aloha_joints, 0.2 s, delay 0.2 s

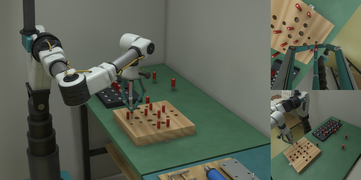R joints 107 97 -90 122 -85 102 25, 325 -414 982, 0 0 -100, -100 -2 0, 8, tips 0 -10 198, 10 5 199, -10 5 199. Torso joints 314. Base. Camera -356 -1986 1819, 37 84 -40, 91 -41 0
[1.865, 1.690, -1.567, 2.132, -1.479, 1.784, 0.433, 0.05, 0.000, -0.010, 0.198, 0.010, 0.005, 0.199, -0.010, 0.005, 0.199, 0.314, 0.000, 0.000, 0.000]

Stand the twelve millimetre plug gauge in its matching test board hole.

[1.843, 1.703, -1.583, 2.140, -1.504, 1.749, 0.422, 0.00, 0.000, 0.000, 0.195, -0.008, -0.003, 0.191, 0.008, -0.002, 0.192, 0.314, 0.000, 0.000, 0.000]
